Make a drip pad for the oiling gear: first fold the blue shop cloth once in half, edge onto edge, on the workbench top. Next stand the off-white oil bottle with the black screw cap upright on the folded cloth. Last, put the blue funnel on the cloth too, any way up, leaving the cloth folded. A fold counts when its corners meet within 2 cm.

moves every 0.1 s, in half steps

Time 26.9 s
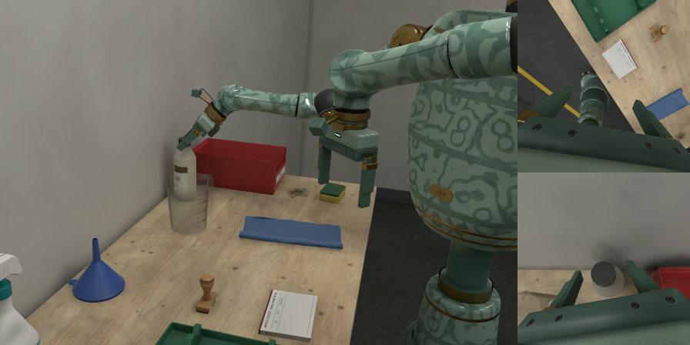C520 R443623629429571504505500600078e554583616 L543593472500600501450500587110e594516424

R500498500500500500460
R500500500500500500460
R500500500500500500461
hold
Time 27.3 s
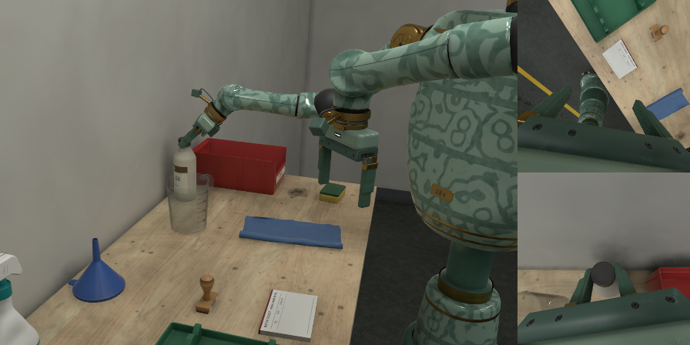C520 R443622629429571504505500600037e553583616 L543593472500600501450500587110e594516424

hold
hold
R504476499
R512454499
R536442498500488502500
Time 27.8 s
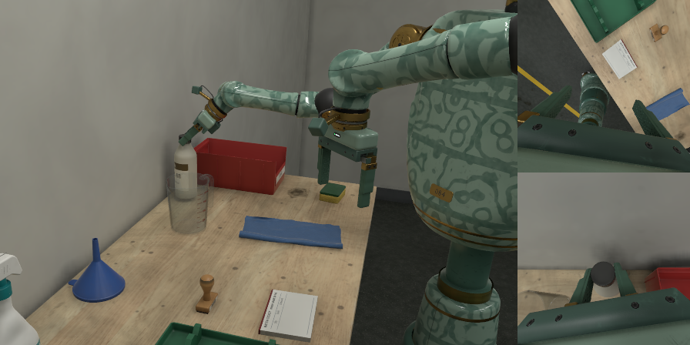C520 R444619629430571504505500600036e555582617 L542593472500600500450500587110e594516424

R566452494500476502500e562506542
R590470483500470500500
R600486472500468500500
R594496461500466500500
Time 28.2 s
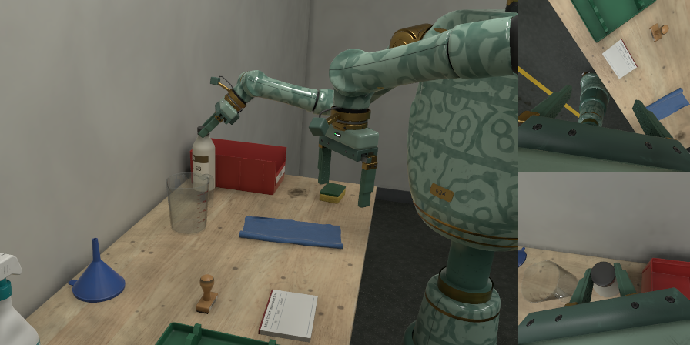C520 R461612626430571491486500599036e571585626 L543593472500600501450500587110e594516424

R584498451498466500500
R581498441498464500500
R584498435500460500500
R585496428500460500500
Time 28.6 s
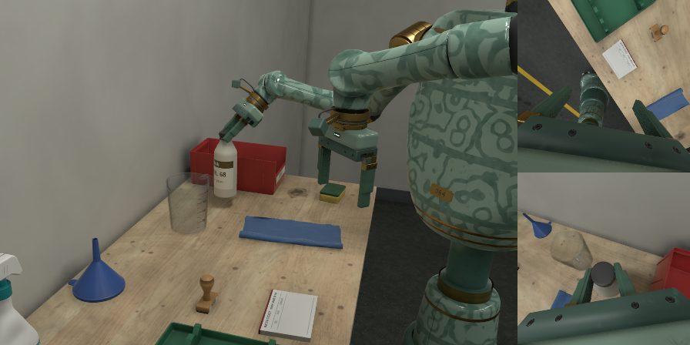C520 R478613615435571473461500592036e585587629 L543593472500600501450500587110e594516424

R584496425500460500500
R578498426498460500500e549506498
R572498427498460500500
R565498421500464500500
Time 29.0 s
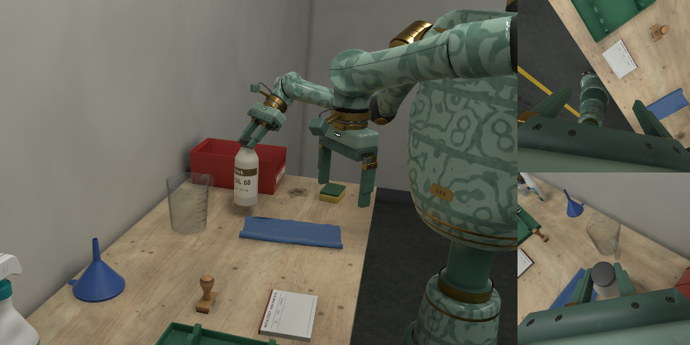C520 R493612602443571458440500580036e596588629 L543593472500600501450500587110e594516424

R559498412500468500500
R545500406498466500500
R532506409498466500500e487508495
R518524433498476500500
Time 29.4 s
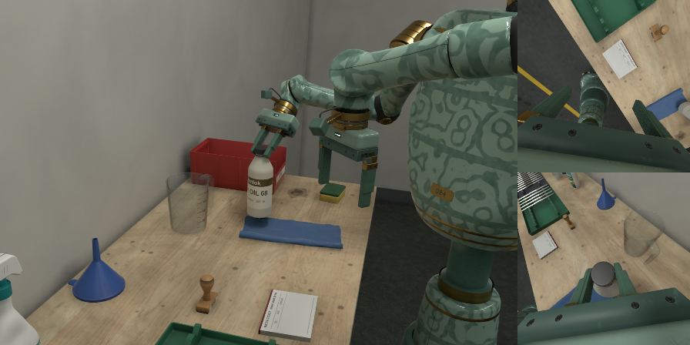C520 R504613581457571444421500561036e597588629 L543593472500600500450500587110e594516424

R510540463
R505542487
R503532497
R502516500
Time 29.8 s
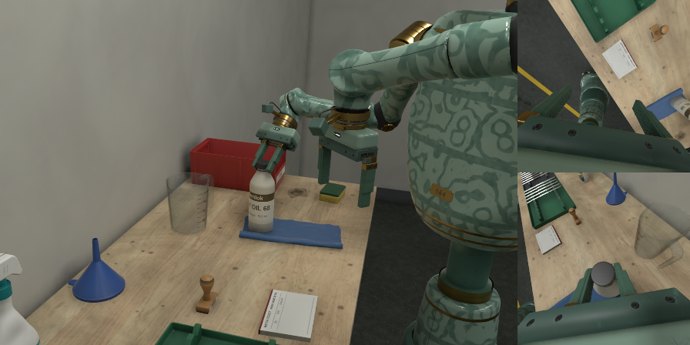C520 R506622576459570442418500557036e598592625 L543593472500600500450500587110e594516424

hold
hold
R500504502
R500506502502500500537
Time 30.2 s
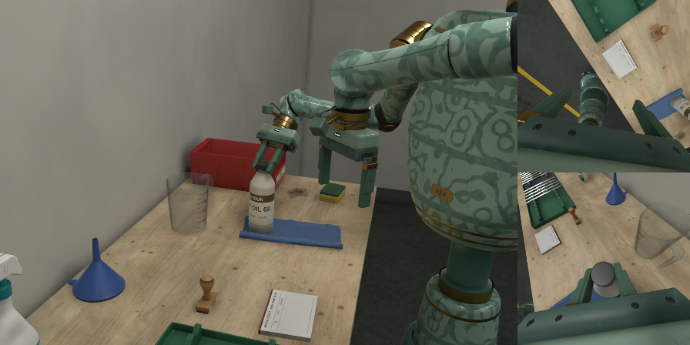C520 R506622576459570442418500557036e598592625 L543593472500600501450500587110e594516424

hold
hold
hold
R502498500
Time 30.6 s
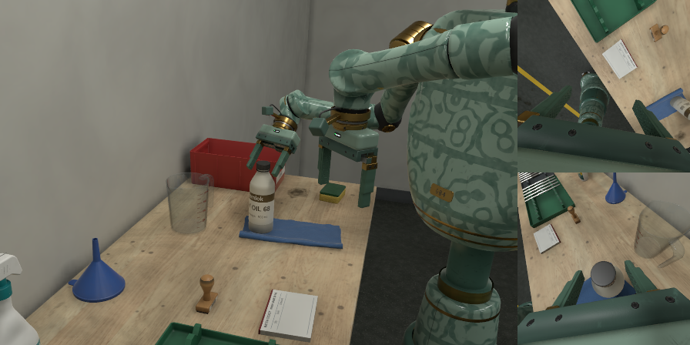C520 R506623576459571442418500557073e598593625 L543593472500600501450500587110e594516424

hold
hold
hold
R509480512
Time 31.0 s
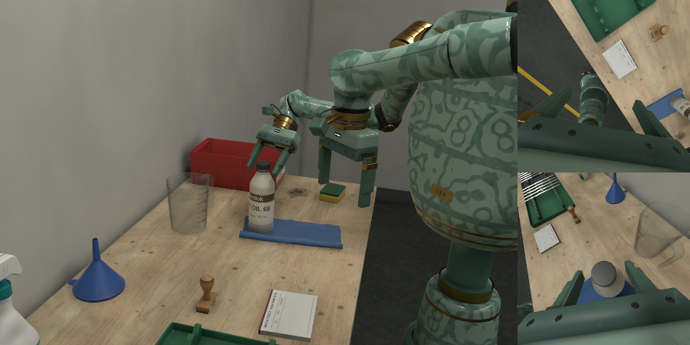C520 R506622576459571442418499557073e598592625 L543593472500600501450500587110e594516424

R517460523
R515442523498502500500
R503434512497506503497e500480518
R468444476497512505500e471500500
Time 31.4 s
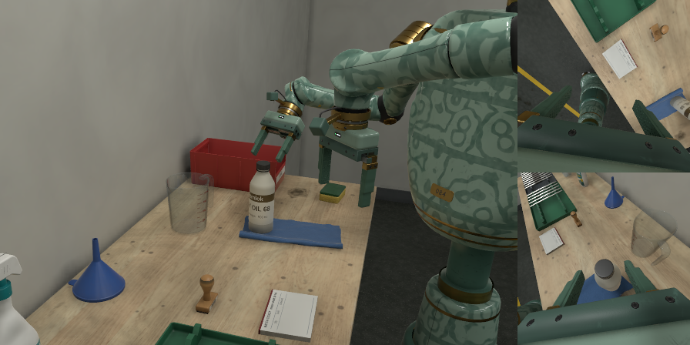C520 R508613581458570443419500559072e600587629 L543593472500600501450500587110e594516424

R436462442495518507500
R422472423494522510500
R419474419494522510500
R421474421494520510500e416528453
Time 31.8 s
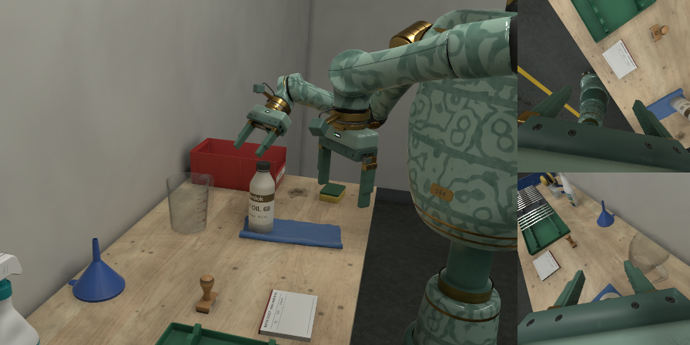C520 R493605566446566447429498570070e585591625 L543593472500600500450500587110e593516424

R422474423494520510497e419532440
R421474421494522510500e421530427
R421474419494522510500e423526418
R421476421496522509500e429524409
